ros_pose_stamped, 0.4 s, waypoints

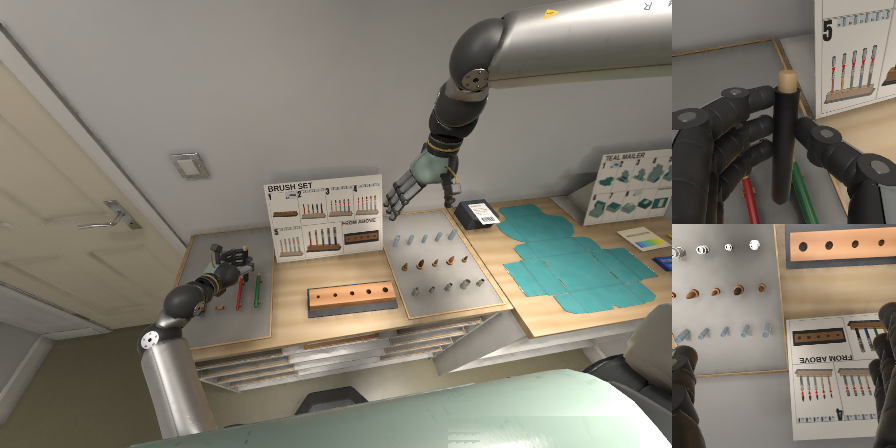R 494 -268 377, 0 0 -100, 0 100 0, 126, tips 0 -75 145, 23 74 147, 0 74 147, -23 74 147. L 566 226 136, 80 -29 -53, -34 -94 0, 12, tips 0 16 144, 23 -14 146, 0 -14 146, -23 -13 146. Base. Head -8 48. Camera 133 -13 749, 66 -9 -75, -14 -99 0
right_pose: {position: {x: 0.4939, y: -0.2681, z: 0.3767}, orientation: {x: 0.000, y: -1.000, z: -0.001, w: 0.001}}
right_gripper: {position: 0.1261}
right_thumb: {thumb_x: 0.0000, thumb_y: -0.0753, thumb_z: 0.1451}
right_index: {index_x: 0.0230, index_y: 0.0736, index_z: 0.1467}
right_middle: {middle_x: 0.0000, middle_y: 0.0736, middle_z: 0.1467}
right_ring: {ring_x: -0.0230, ring_y: 0.0736, ring_z: 0.1467}
left_pose: {position: {x: 0.5662, y: 0.2265, z: 0.1358}, orientation: {x: 0.862, y: -0.153, z: 0.476, w: 0.082}}
left_gripper: {position: 0.0122}
left_thumb: {thumb_x: 0.0000, thumb_y: 0.0160, thumb_z: 0.1442}
left_index: {index_x: 0.0230, index_y: -0.0142, index_z: 0.1464}
left_middle: {middle_x: 0.0000, middle_y: -0.0139, middle_z: 0.1461}
left_ring: {ring_x: -0.0230, ring_y: -0.0132, ring_z: 0.1465}
base: {forward: 0.0000, left: 0.0000, turn_left: 0.000}
head: {pan: -0.140, tilt: 0.839}

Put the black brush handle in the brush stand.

right_pose: {position: {x: 0.4936, y: -0.2672, z: 0.3773}, orientation: {x: 0.000, y: -1.000, z: 0.000, w: 0.000}}
left_pose: {position: {x: 0.5503, y: 0.1595, z: 0.1498}, orientation: {x: 0.798, y: -0.177, z: 0.561, w: 0.128}}
left_gripper: {position: 0.0001}
left_thumb: {thumb_x: 0.0000, thumb_y: -0.0001, thumb_z: 0.1372}
left_index: {index_x: 0.0230, index_y: -0.0052, index_z: 0.1436}
left_middle: {middle_x: 0.0000, middle_y: -0.0049, middle_z: 0.1421}
left_ring: {ring_x: -0.0230, ring_y: -0.0033, ring_z: 0.1425}
base: {forward: 0.0000, left: 0.0001, turn_left: 0.000}
